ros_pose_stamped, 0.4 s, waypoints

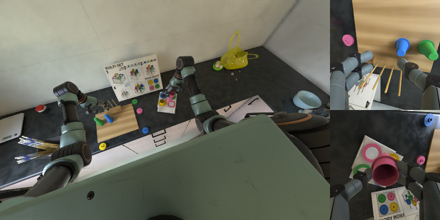R 533 -219 224, -1 26 -97, -7 96 26, 33, tips 0 -26 145, 12 25 147, -12 24 147. L 584 249 188, 0 -25 -97, 0 97 -25, 40, tips 0 29 146, 12 -28 147, -12 -28 146. Base. Head -20 61. Camera 116 -22 832, 45 -16 -88, -33 -94 0
right_pose: {position: {x: 0.5328, y: -0.2192, z: 0.2237}, orientation: {x: -0.034, y: 0.991, z: 0.129, w: 0.002}}
right_gripper: {position: 0.0333}
right_thumb: {thumb_x: 0.0000, thumb_y: -0.0263, thumb_z: 0.1455}
right_index: {index_x: 0.0115, index_y: 0.0246, index_z: 0.1467}
right_middle: {middle_x: -0.0115, middle_y: 0.0236, middle_z: 0.1467}
left_pose: {position: {x: 0.5836, y: 0.2494, z: 0.1881}, orientation: {x: -0.001, y: -0.992, z: 0.127, w: 0.001}}
left_gripper: {position: 0.0395}
left_thumb: {thumb_x: 0.0000, thumb_y: 0.0290, thumb_z: 0.1457}
left_index: {index_x: 0.0115, index_y: -0.0277, index_z: 0.1467}
left_middle: {middle_x: -0.0115, middle_y: -0.0276, middle_z: 0.1464}
base: {forward: 0.0000, left: 0.0000, turn_left: 0.000}
head: {pan: -0.340, tilt: 1.070}

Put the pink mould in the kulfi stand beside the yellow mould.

right_pose: {position: {x: 0.5333, y: -0.2233, z: 0.2070}, orientation: {x: -0.038, y: 0.999, z: 0.030, w: 0.002}}
right_gripper: {position: 0.0184}
right_thumb: {thumb_x: 0.0000, thumb_y: -0.0150, thumb_z: 0.1419}
right_index: {index_x: 0.0115, index_y: 0.0147, index_z: 0.1440}
right_middle: {middle_x: -0.0115, middle_y: 0.0148, middle_z: 0.1445}
left_pose: {position: {x: 0.5910, y: 0.2667, z: 0.1628}, orientation: {x: -0.001, y: -1.000, z: 0.030, w: 0.000}}
left_gripper: {position: 0.0392}
left_thumb: {thumb_x: 0.0000, thumb_y: 0.0287, thumb_z: 0.1456}
left_index: {index_x: 0.0115, index_y: -0.0285, index_z: 0.1467}
left_middle: {middle_x: -0.0115, middle_y: -0.0275, middle_z: 0.1463}
base: {forward: 0.0000, left: 0.0001, turn_left: 0.000}
